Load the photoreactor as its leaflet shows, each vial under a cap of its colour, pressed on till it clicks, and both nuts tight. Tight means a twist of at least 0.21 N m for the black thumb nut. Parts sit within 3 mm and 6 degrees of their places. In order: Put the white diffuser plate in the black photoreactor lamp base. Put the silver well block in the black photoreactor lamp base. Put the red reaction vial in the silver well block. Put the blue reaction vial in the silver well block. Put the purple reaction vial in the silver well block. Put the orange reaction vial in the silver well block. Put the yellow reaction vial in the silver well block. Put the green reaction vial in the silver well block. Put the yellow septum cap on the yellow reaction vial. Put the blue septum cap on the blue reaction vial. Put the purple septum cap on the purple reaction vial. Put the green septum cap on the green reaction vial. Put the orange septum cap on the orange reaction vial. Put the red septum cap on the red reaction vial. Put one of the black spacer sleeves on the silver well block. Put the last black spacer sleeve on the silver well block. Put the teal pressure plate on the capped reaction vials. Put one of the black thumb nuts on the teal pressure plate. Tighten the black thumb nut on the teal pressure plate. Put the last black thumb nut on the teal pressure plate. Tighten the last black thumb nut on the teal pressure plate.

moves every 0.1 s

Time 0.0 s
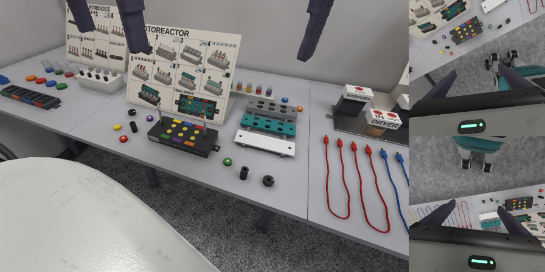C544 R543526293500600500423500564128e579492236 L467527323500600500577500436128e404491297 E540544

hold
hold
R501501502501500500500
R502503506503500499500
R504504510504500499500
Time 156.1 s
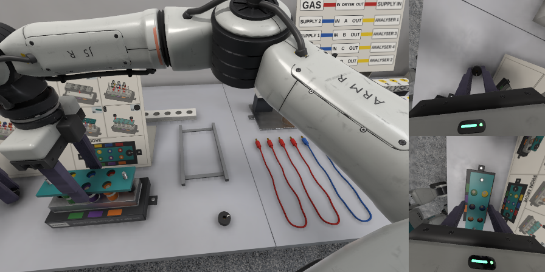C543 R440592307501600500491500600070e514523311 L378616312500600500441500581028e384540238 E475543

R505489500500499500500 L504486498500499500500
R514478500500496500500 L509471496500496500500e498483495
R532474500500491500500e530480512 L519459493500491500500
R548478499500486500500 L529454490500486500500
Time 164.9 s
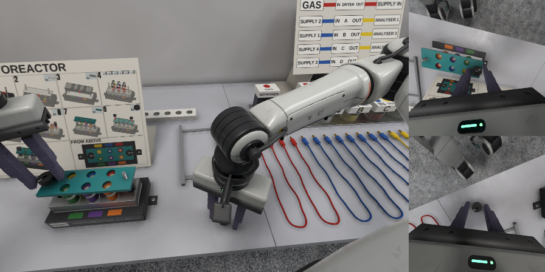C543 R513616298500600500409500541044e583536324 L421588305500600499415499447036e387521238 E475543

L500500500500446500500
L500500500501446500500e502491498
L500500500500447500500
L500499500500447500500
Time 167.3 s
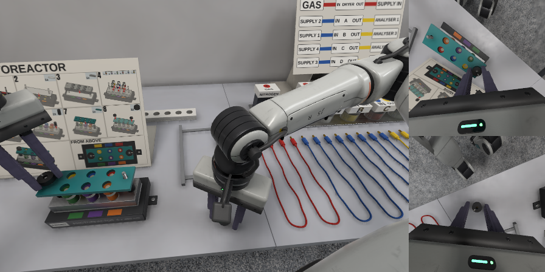C543 R513616298500600500409500541044e583536324 L421588305500600500430500429028e388519238 E475543

L500500500500554500500
L500500500500554500500
L500499500500553500500
L500499500500553500500e500501501
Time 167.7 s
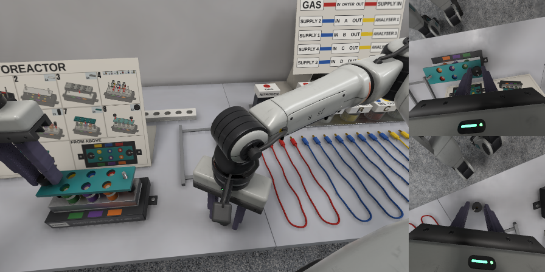C543 R513616298500600500409500541044e583536324 L421588305500600500400500501028e387523238 E475543

L500499500500553500500
L500499500500553501500
L500499500500553500500
L500499500500554500500
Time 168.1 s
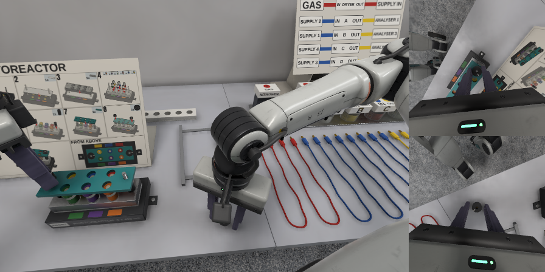C543 R513616298500600500409500541044e583536324 L421588305500600500431500573028e386524238 E475543

L500499500500554500500
L500499500500553500500
L500499500500553500500e500502501
L500499500500553500500
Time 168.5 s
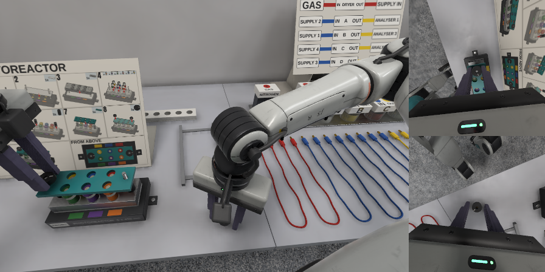C543 R513616298500600500409500541044e583536324 L421588305500600500505500600028e386527239 E475543

L500499500500553500500
L500499500500553500500
L500499500500554500500
L500499500500554500500e501501502
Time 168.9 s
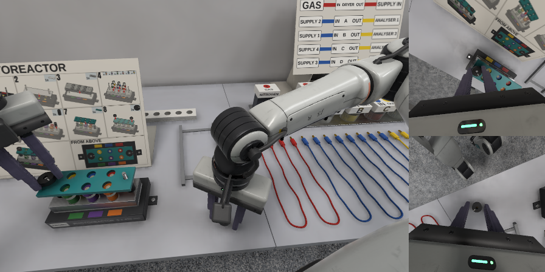C543 R513616298500600500409500541044e583536324 L421588305500600500576500565028e386529239 E475543

L500499500500553500500
L500499500500553500500
L500499500500553500500
L500499500500550500500
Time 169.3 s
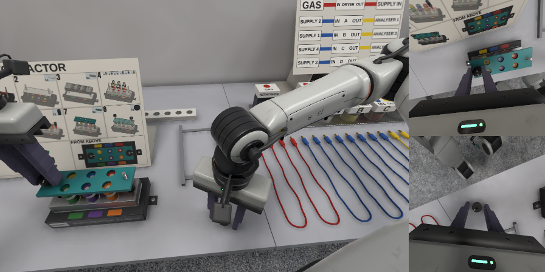C543 R513616298500600500409500541044e583536324 L421588305500600500600500492028e386530239 E475543

L500499500500531500500
L500499500500511500500
hold
hold
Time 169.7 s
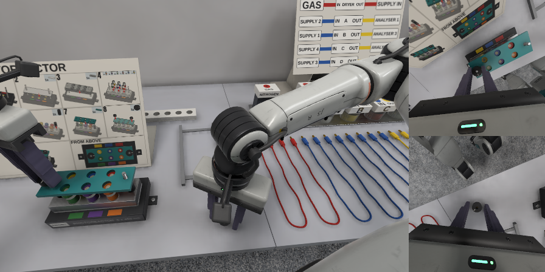C543 R513616298500600500409500541044e583536324 L421588305500600500596500473028e386531239 E475543

L500499500500498500514
L500499500500495500509
L500500500500491500500
L500500500500485500500e500496499
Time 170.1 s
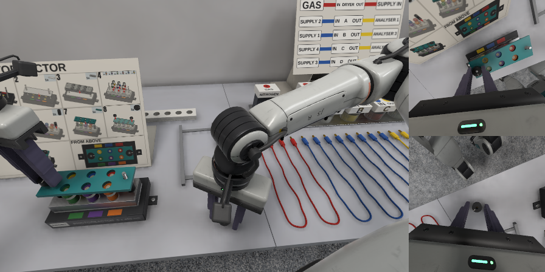C543 R513616298500600500409500541044e583536324 L421588305500600500599500483036e386531240 E475543

L500500500500470500500
L500500500500455500500
L500500500500448500500
L500500500500447500500
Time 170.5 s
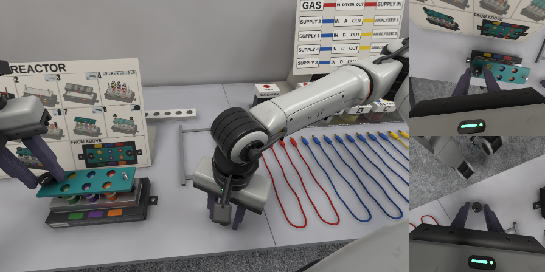C543 R513616298500600500409500541044e583536324 L421588305500600500588500548037e386530239 E475543

L501500500500447500500e501493499
L501500499500447500500
L500500500500447500500
L500501500500447500500
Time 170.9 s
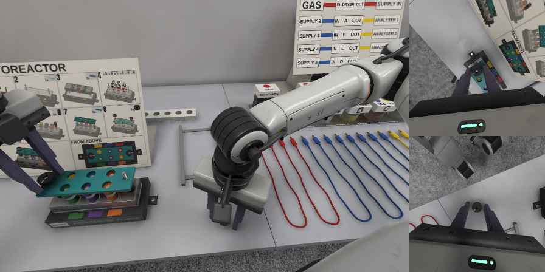C543 R513616298500600500409500541044e583536324 L421588305499600500526500596037e386527239 E475543

L500500500500447500500
L500499500501447500500
L500500500501447500500e501493499
L500500500500447500500
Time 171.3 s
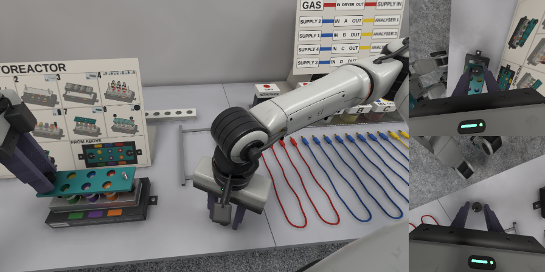C543 R513616298500600500409500541044e583536324 L421588305499600500449500586037e386526239 E475543

L500500500500446500500
L500500500501446500500
L500500500501447500500
L500500500500447500500e501493498
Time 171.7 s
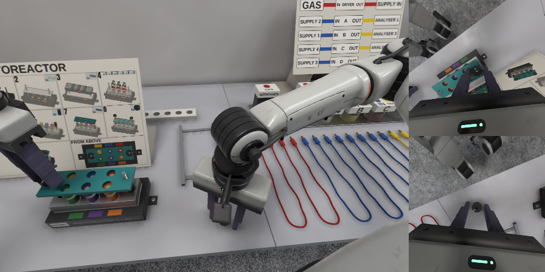C543 R513616298500600500409500541044e583536324 L421588305499600500403499522037e387524239 E475543

L500500500500447500500
L500499500500447500500
L500500500500447500500
L500500500500447500500
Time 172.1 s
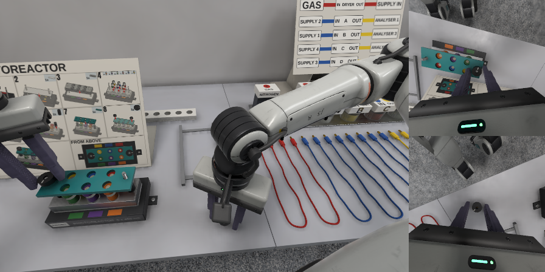C543 R513616298500600500409500541044e583536324 L421588305500600499416499445037e387521238 E475543

L500500500501447500500e501493498
L500500500501447500500
L500500500500447500500
L500500500500447500500
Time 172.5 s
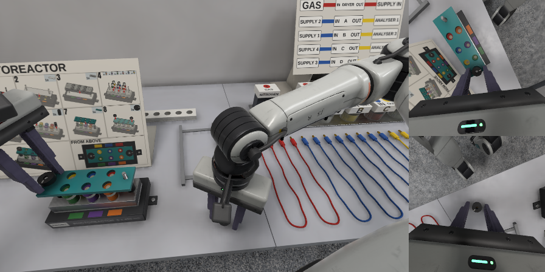C543 R513616298500600500409500541044e583536324 L421588305500600500481500402037e388519238 E475543

L500500500500447500500e503491499
L500500500500447500500
L500499500500446500500
L500500500500450500500
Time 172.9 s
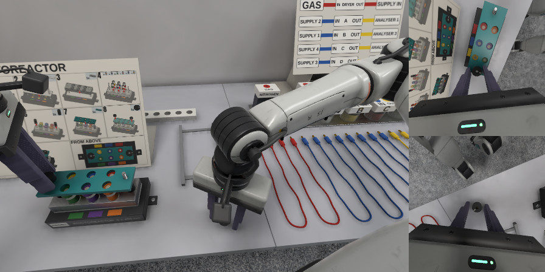C543 R513616298500600500409500541044e583536324 L421588305500600500558500418037e389515237 E475543

L500500500500469500500
hold
hold
hold
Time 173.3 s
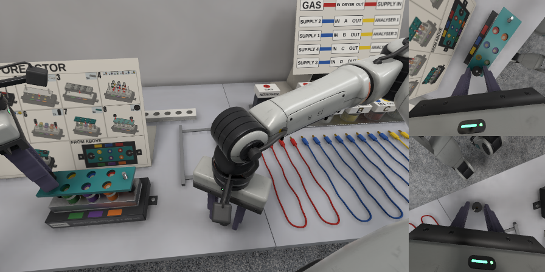C543 R513616298500600500409500541044e583536324 L421588305500600500571500430037e389514237 E475543

L500500500500502500479
L500500500500504500500
L500500500500509500500
L500500500500515500500
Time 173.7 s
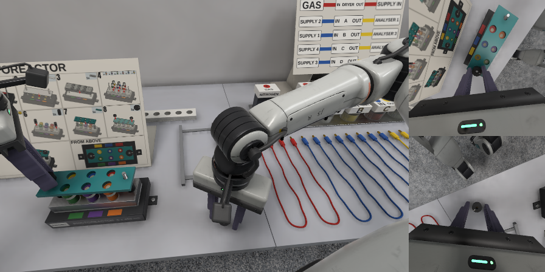C543 R513616298500600500409500541044e583536324 L421588305500600500564500423029e389515237 E475543

L500500500500530500500
L500500500500545500500
L500500500500552500500e498505500
L500500500500553500500
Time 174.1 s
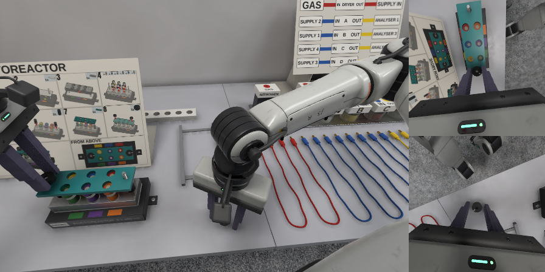C543 R513616298500600500409500541044e583536324 L421588305500600500502500400029e388517238 E475543

L500500500500553500500
L500500500500554500500
L500500500500554500500
L500500500499553500500
